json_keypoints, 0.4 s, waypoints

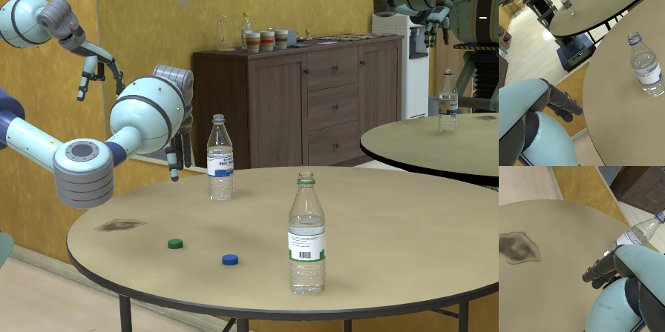R 435 -387 902, 1 -6 -100, 67 74 -4, 96, tips 15 -12 123, 21 106 124, 4 106 125, -13 107 122. L 522 -35 1026, 0 0 -100, -100 0 0, 96, tips 15 12 123, 23 -106 124, 6 -106 125, -10 -40 66. Camera -678 -1660 1294, 71 67 -22, 68 -73 -3
{"right": {"points": [433.7, -379.9, 1021.8, 396.3, -430.0, 904.1, 473.9, -343.9, 899.9], "thumb": [15.0, -12.1, 123.1], "index": [21.1, 105.7, 124.2], "middle": [4.0, 106.4, 125.3], "ring": [-12.5, 106.7, 121.6]}, "left": {"points": [521.7, -35.2, 1146.1, 463.7, -35.1, 1026.2, 579.7, -35.1, 1026.1], "thumb": [15.0, 12.3, 123.0], "index": [23.2, -105.5, 124.3], "middle": [5.9, -106.2, 125.3], "ring": [-9.7, -39.9, 66.2]}}

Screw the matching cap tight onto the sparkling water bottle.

{"right": {"points": [409.3, -407.0, 940.0, 374.2, -452.9, 819.9, 445.5, -361.4, 820.1], "thumb": [14.9, -12.0, 123.1], "index": [21.1, 105.6, 124.3], "middle": [3.9, 106.3, 125.3], "ring": [-12.6, 106.7, 121.6]}, "left": {"points": [521.6, -34.2, 1146.3, 463.7, -34.2, 1026.3, 579.7, -34.1, 1026.3], "thumb": [15.0, 12.0, 123.1], "index": [23.3, -105.6, 124.3], "middle": [6.0, -106.2, 125.3], "ring": [-9.7, -39.9, 66.1]}}
